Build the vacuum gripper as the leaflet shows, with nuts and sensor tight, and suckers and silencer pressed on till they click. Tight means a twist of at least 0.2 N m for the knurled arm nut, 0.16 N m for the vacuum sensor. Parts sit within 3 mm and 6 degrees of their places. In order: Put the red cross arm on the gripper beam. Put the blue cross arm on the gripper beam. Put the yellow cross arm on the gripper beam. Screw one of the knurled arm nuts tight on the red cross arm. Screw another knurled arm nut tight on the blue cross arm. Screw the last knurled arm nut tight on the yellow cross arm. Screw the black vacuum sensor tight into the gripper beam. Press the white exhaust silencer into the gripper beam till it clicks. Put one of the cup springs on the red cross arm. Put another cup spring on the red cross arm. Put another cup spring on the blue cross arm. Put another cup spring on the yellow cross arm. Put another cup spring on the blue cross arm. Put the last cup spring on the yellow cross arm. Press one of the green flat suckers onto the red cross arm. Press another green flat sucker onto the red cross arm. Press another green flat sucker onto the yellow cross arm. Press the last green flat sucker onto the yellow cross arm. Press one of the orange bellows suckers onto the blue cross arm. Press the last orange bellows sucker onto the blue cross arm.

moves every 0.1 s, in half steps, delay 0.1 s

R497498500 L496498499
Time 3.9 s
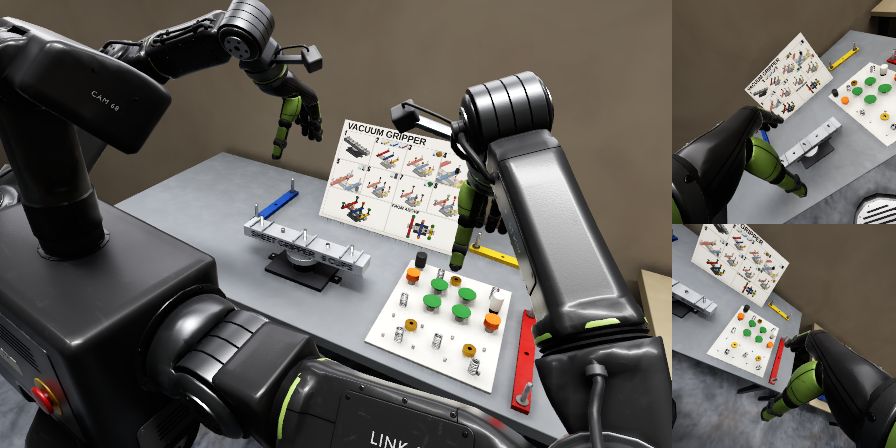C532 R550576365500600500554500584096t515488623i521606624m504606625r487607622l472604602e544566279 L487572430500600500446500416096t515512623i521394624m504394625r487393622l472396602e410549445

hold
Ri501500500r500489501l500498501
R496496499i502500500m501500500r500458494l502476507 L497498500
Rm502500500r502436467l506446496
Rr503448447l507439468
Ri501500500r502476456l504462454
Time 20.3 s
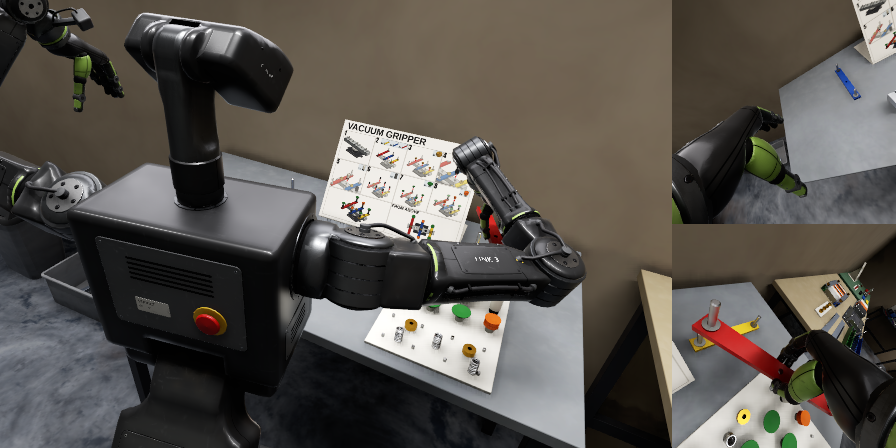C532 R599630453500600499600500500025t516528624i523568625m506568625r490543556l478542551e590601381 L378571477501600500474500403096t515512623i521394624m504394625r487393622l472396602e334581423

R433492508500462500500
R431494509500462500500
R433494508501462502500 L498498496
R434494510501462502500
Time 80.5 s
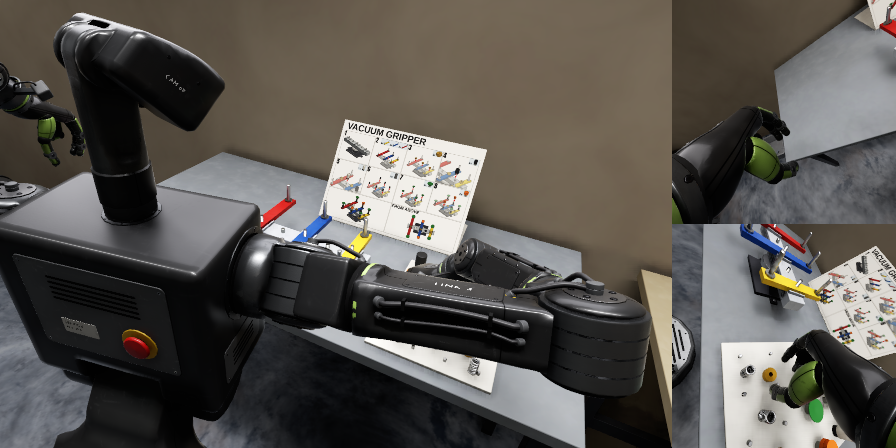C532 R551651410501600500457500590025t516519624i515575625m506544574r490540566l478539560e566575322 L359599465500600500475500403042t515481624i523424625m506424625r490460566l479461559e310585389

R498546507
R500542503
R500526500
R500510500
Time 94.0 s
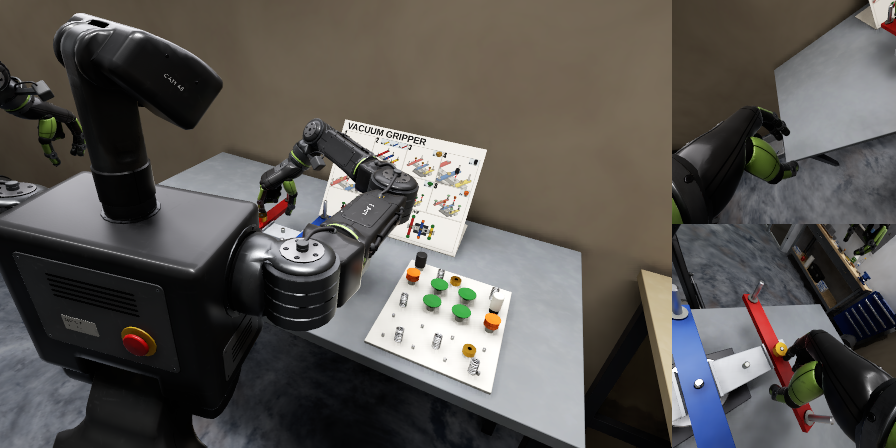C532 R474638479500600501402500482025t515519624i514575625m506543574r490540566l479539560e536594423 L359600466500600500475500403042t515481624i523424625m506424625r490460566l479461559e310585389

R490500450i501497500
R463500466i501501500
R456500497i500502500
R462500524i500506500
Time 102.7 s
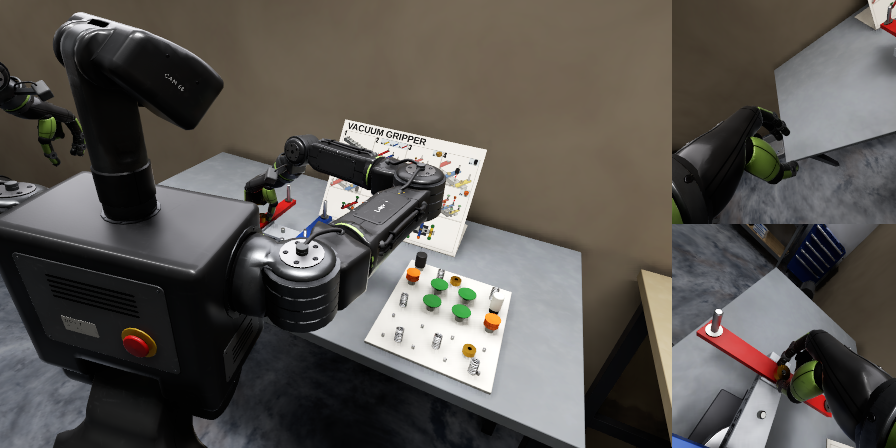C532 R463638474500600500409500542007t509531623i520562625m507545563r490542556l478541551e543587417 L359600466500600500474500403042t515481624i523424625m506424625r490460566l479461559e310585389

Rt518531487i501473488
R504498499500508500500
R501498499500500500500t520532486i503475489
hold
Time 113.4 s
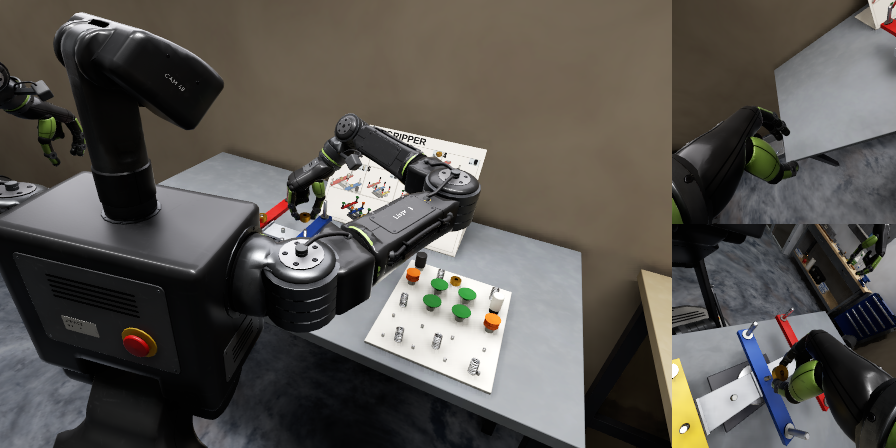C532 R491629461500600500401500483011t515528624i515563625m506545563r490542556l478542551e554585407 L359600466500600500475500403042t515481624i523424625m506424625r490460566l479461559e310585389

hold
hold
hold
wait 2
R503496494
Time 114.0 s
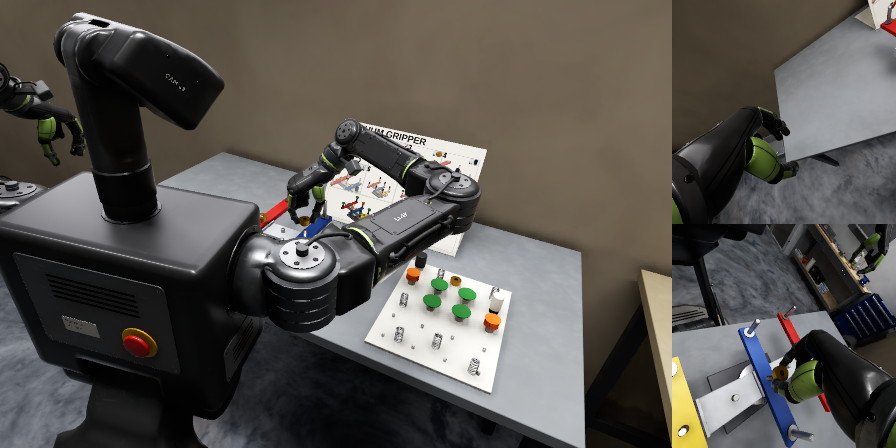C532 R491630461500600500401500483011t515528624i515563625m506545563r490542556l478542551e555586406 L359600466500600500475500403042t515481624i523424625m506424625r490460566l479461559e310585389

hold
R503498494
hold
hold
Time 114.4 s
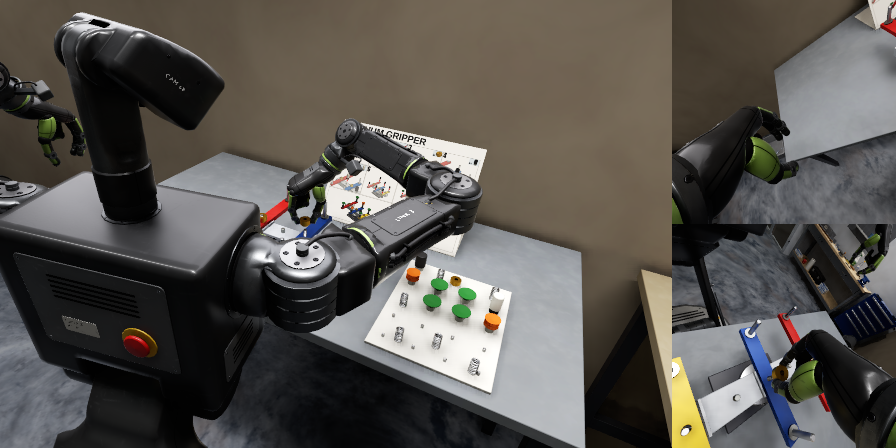C532 R491630460500600500401500483011t515528624i515563625m506545563r490542556l478542551e555586406 L359600466500600500475500403042t515481624i523424625m506424625r490460566l479461559e310585389

hold
R501500499
R503504500
R503508500
R501508499
R501508499
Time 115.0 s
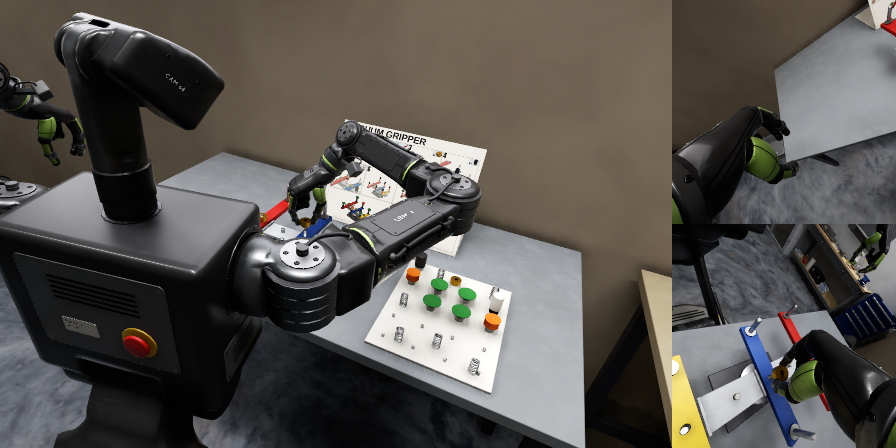C532 R491632461500600500401500483011t515528624i515563625m506545563r490542556l478542551e555587406 L359600466500600500475500403042t515481624i523424625m506424625r490460566l479461559e310585389

R501508499
R502510496
R502510496
R501510499
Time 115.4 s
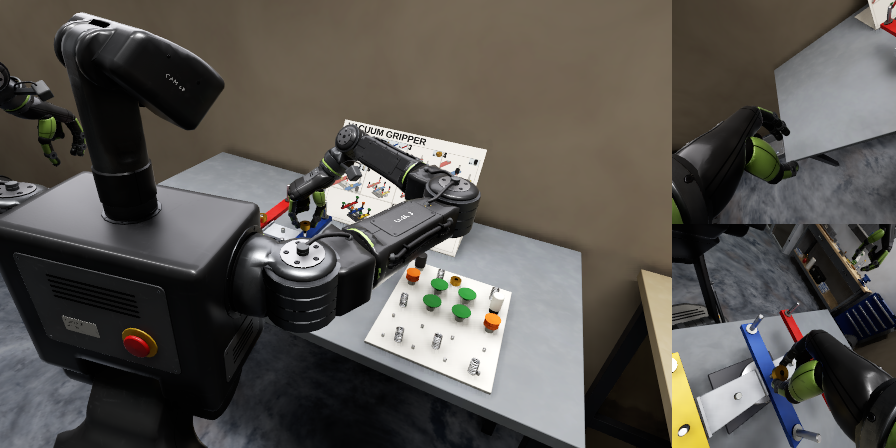C532 R491634461500600500401500483011t515528624i515563625m506545563r490542556l478542551e555588406 L359600466500600500475500403042t515481624i523424625m506424625r490460566l479461559e310585389

R501510499
R501510499
R503508497
R502506496
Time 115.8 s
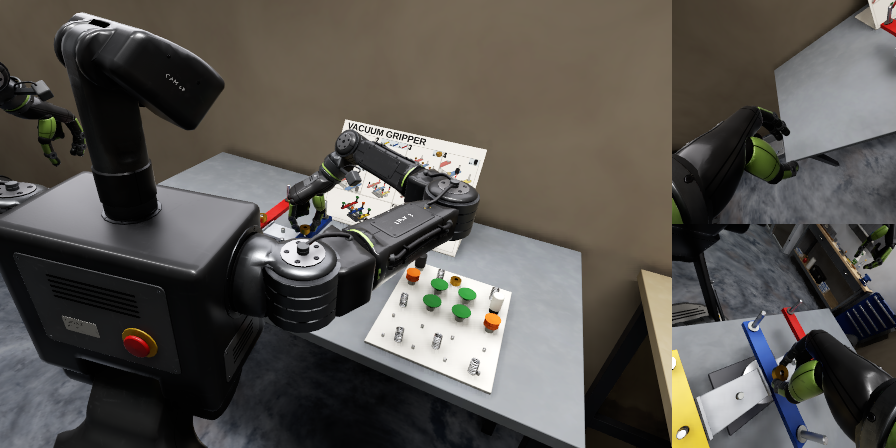C532 R491637461500600500401500483011t515528624i515563625m506545563r490542556l478542551e555589406 L359600466500600500475500403042t515481624i523424625m506424625r490460566l479461559e310585389

R501502499
R501498499
hold
hold
hold
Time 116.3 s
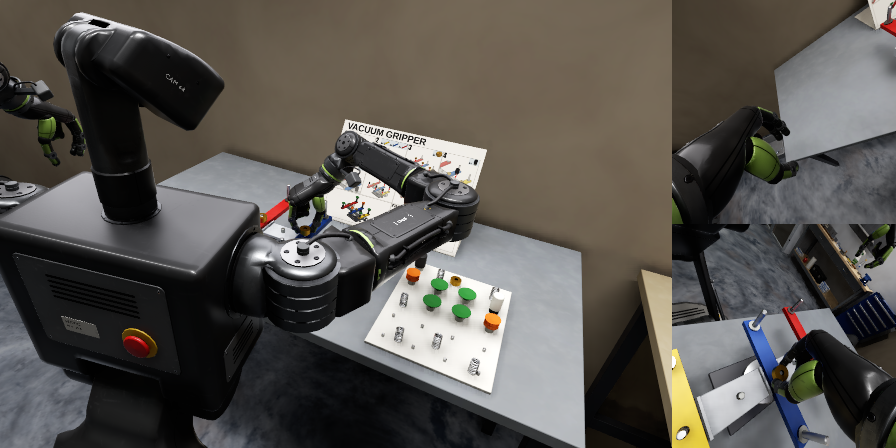C532 R491637461500600500401500483012t515527625i515564626m506545563r490542556l478542551e555589406 L359600466500600500475500403042t515481624i523424625m506424625r490460566l479461559e310585389

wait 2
Rt500508498i501492498
Rt500502500i500498500
Rt500498500i500502500
Rt500496500i500503500
Rt500494500i500506500m500500501r500500501l500500501
Ri500506500m500500502r500500503l500499504
Rt500498500m500500506r500499503l501497504
Rm500500506r500498507l500499504
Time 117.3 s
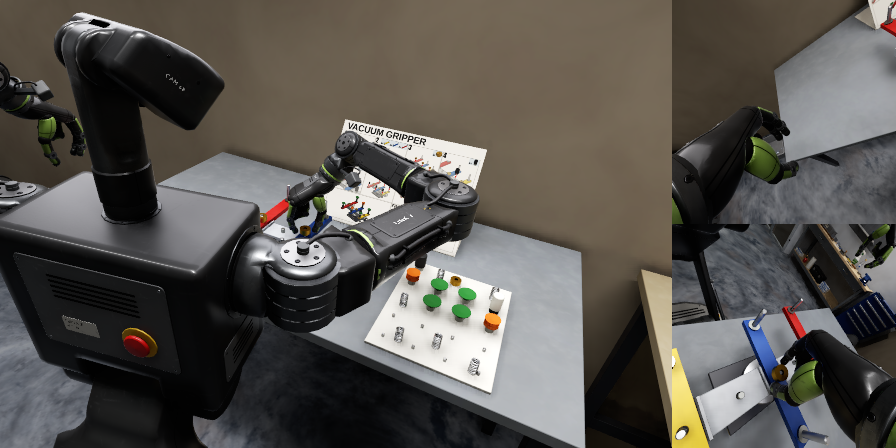C532 R491637461500600500401500483021t515522624i515571625m506545566r490542559l478540554e555589407 L359600466500600500475500403042t515481624i523424625m506424625r490460566l479461559e310585389

Rt500497500i500503500m500500506l500500502
Ri500503500m500499505r500500504l501500502
Rm500499504r500500502l501500502
Rr500500502
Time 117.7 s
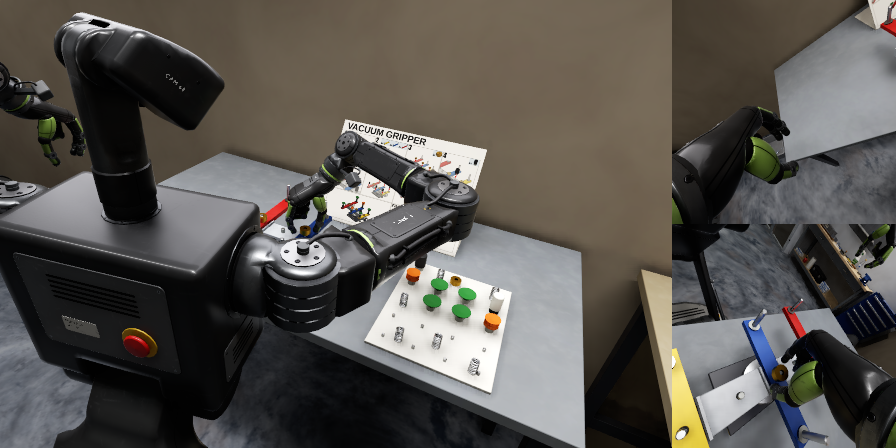C532 R491637461500600500401500483024t515520624i515574625m506544573r490540564l479540557e555589407 L359600466500600500475500403042t515481624i523424625m506424625r490460566l479461559e310585389

R503490497l500500502
R503470497m500500501
R505450506t500501500i500499500
R516442523500506500500l501500501
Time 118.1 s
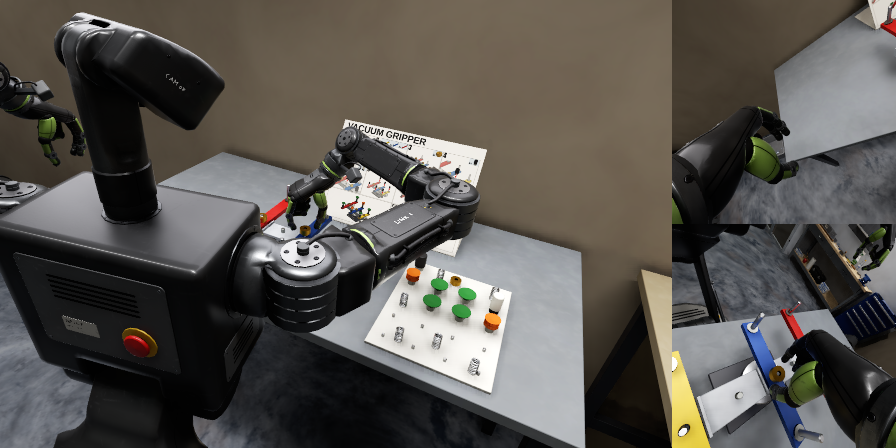C532 R491631462500600501401500483025t515519624i515574625m506543574r490540566l478539559e555587407 L359600466500600500475500403042t515481624i523424625m506424625r490460566l479461559e310585389

R525446542500516500500t500502500
R535456563500524500500t500506499i500494499m500500499r500500499l501500500e482476516
R541470571500528500500t500501500i500498500m499500500r501500500l500500501e478480520
R538482565501526499500t500505499i500495499m500500499r500500499l500499500e478486520
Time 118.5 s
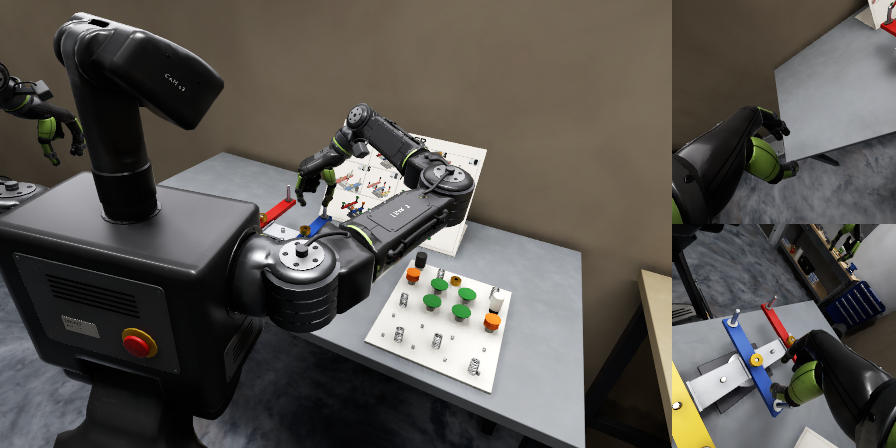C532 R498622474499600500400499499019t515523624i515570625m506543574r490540566l479539559e551582410 L359600466500600500475500403042t515481624i523424625m506424625r490460566l479461559e310585389

R530492551501520499500t500499500i500501500m500500501r500500501
R521504532501512499500t500505499i500495499m500500499r500500499l500500499
R512512516t501509498i501491498m500500497r500500497l501500498
Rt501513497i501487497l501500497
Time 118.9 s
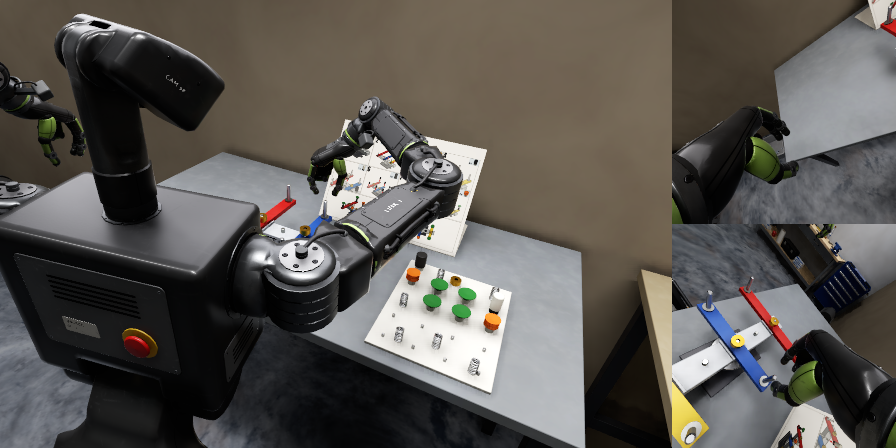C532 R503623482500600500400500508013t515527623i516566624m506543572r490540565l479539558e548583413 L359600466500600500475500403042t515481624i523424625m506424625r490460566l479461559e310586389

Rt500498501i500503501m500500502r500500501l500500501
Rt499493502i499507502m500500502
Rm500500502l500500502
R501502499i499503501m500501501r500500501l500500501
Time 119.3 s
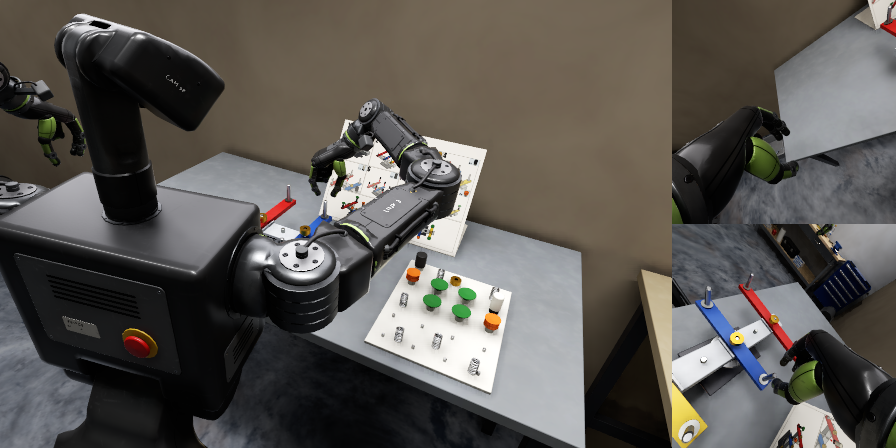C532 R503623483500600500400500508015t515526624i516568625m506543573r490540565l479539559e548583413 L359600466500600500475500403042t515481624i523424625m506424625r490460566l479461559e310586389

R503514500
R501526499t500499500
R501530499
R503522497
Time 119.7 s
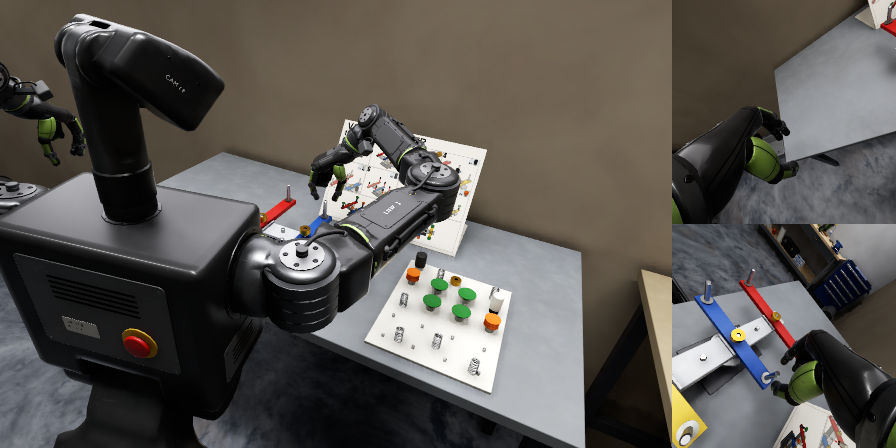C532 R503628483500600500400500508017t515525624i515570626m506544574r490540566l478539560e548585414 L359600466500600500475500403042t515481624i523424625m506424625r490460566l479461559e310586389

R503510497
R502502496
Rt500502500i500497500
Rt500504500i500494500
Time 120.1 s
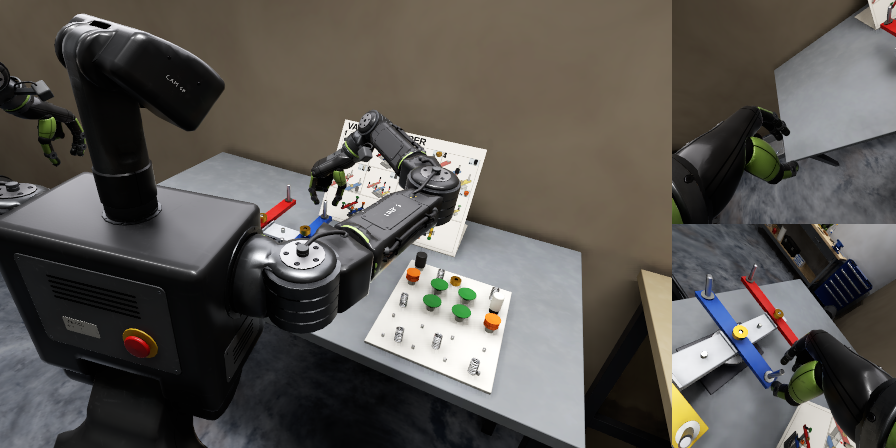C532 R503630483500600500400500508017t515525624i515569626m506544574r490540566l478539560e548586413 L359600466500600500475500403042t515481624i523424625m506424625r490460566l479461559e310586389

hold
Rt500504501i500495500
Rt500503501
Rt500502499i500496499
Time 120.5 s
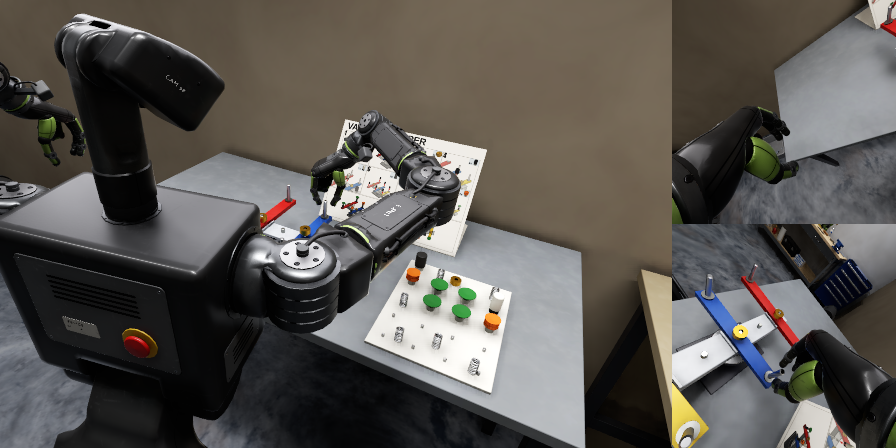C532 R503630483500600500400500508009t515529625i515563626m506544574r490540566l478539560e548586413 L359600466500600500475500403042t515481624i523424625m506424625r490460566l479461559e310586389

Rt500502500i500498500
Rt500506500i501495500
Rt500504500
Rt500505500i501494500
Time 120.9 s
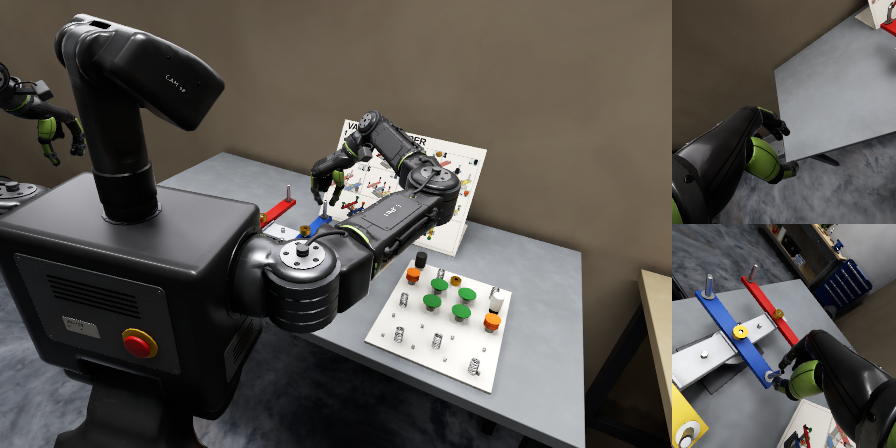C532 R503630483500600500400500508002t515534625i516559626m506544574r490540566l478539560e548586413 L359600466500600500475500403042t515481624i523424625m506424625r490460566l479461559e310586389

Rt500505500i501494500
R501498499i500499500
Rt500505498i500494498
Rt501511496i502488495m500500497r500500498l501501498
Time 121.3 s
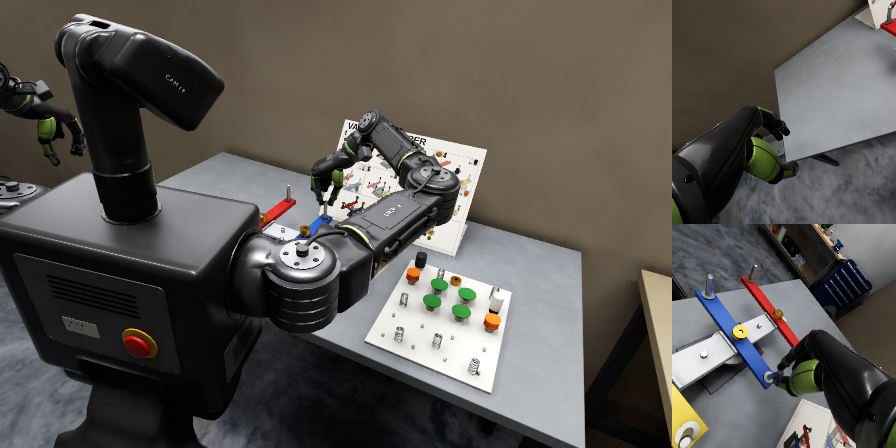C532 R503630483500600500400500508000t515536625i516558626m506544574r490540566l478539560e548586413 L359600466500600500475500403042t515481624i523424625m506424625r490460566l479461559e310586389

Rt501517493i503481492r500500497
Rm500500497l501500497
Rt501518494i503482493m500500497r500500497l501500497
Rm500500497r500500497
Rm500500497r500500497l500500498
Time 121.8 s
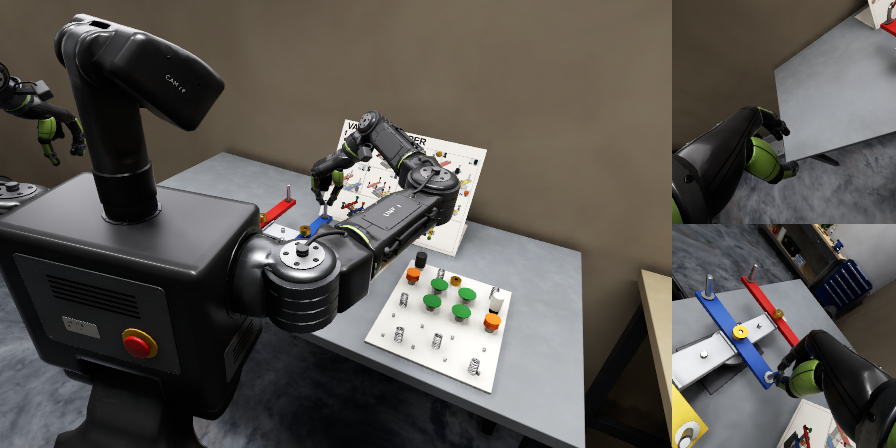C532 R503630483500600500400500508000t515537624i516556626m506544570r490540562l479539556e548586413 L359600466500600500475500403042t515481624i523424625m506424625r490460566l479461559e310586389

Rm500500497r500500497l500500498
hold
R500498500t502517493m500500497r500501497l500501498
hold
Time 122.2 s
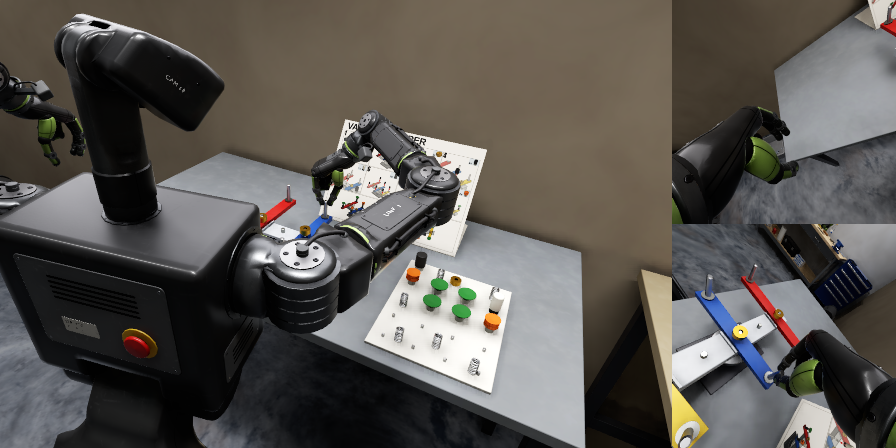C532 R503630483500600500400500508000t515537625i516556626m506544566r491540559l479540553e548586414 L359600466500600500475500403042t515481624i523424625m506424625r490460566l479461559e310586389

Rm500500497l500501498
R501498499
Rm500501498r499501499l500501499
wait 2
Rt501511497i502488496
Rt500503499i500497499
Rt500498500i500501500
Rt500497500i500504500
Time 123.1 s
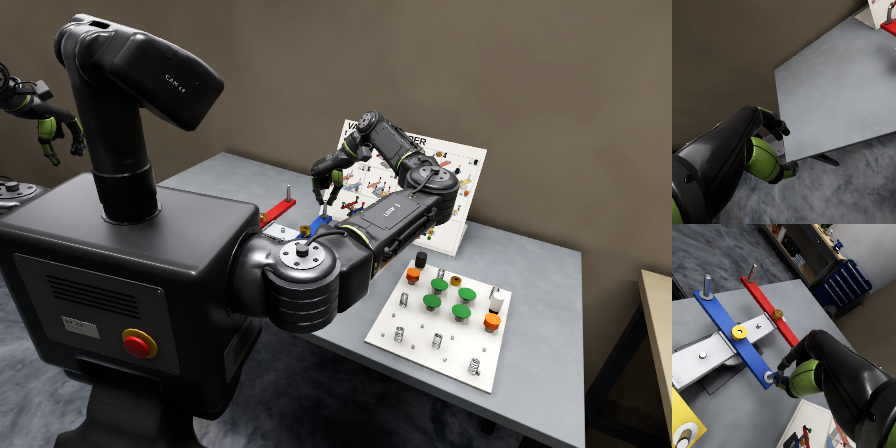C532 R502630483500600500400500508001t515535624i516557626m506545563r490541556l478542551e548586414 L359600466500600500475500403042t515481624i523424625m506424625r490460566l479461559e310586389

Rt500494500i499508500m500499501r500499501l500499501
Rt500493500i499509499m500500502r500500504l501498503
R500498497t500496500i499505500m500499504r500499504l500499502
Rm500499508r500500507l501499505
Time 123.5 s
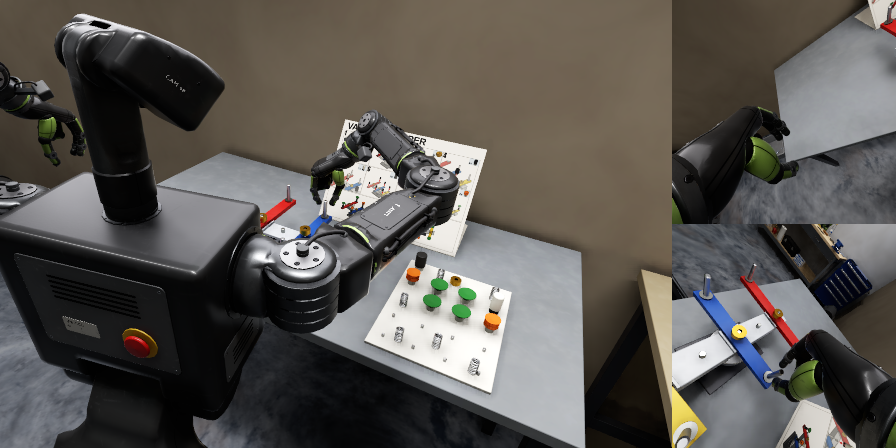C532 R503630483500600500400500508012t515529624i515565625m507545565r490541560l479540554e547586414 L359600466500600500475500403042t515481624i523424625m506424625r490460566l479461559e310586389

Rt500497500i500503500m500500505
Rm500500502r500500504l500500503
Rm500500502r500500502l500500502
Rm500500502l500500502
